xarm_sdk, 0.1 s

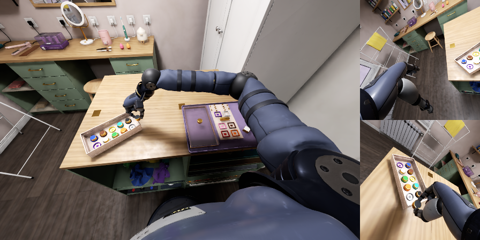R 542 18 92, 0 0 -100, 50 86 0, 10, tips 15 30 124, 15 66 125, 7 44 66, -10 42 59, -22 41 53. L 381 421 309, 0 0 -100, -97 -26 0, 96, tips 15 12 123, 21 -106 124, 4 -106 125, -13 -107 122, -28 -104 102. Camera 120 -28 532, 58 -23 -78, -37 -93 0
right.set_servo_cartesian([542.0, 17.9, 92.0, -179.9, -0.1, 149.7])
right.set_gripper_position(91)
right.move_thumb(14.5, 29.8, 124.4)
right.move_index(15.4, 65.7, 125.5)
right.move_middle(6.9, 44.2, 66.1)
right.move_ring(-10.0, 42.1, 58.8)
right.move_little(-21.8, 41.0, 53.3)
left.set_servo_cartesian([380.8, 421.0, 309.3, -179.8, 0.0, -74.9])
left.set_gripper_position(850)
left.move_thumb(15.0, 12.0, 123.1)
left.move_index(21.1, -105.7, 124.2)
left.move_middle(4.0, -106.2, 125.3)
left.move_ring(-12.6, -106.9, 121.5)
left.move_little(-28.2, -104.4, 102.2)

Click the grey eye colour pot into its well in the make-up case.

right.set_servo_cartesian([548.7, 54.2, 83.8, -180.3, -0.1, 150.0])
right.set_gripper_position(0)
right.move_thumb(15.0, 40.2, 121.4)
right.move_index(16.4, 54.3, 122.5)
right.move_middle(6.9, 44.7, 64.0)
right.move_ring(-10.0, 42.5, 57.3)
right.move_little(-21.7, 41.5, 52.2)
left.set_servo_cartesian([380.7, 421.0, 309.2, -179.8, -0.1, -75.0])
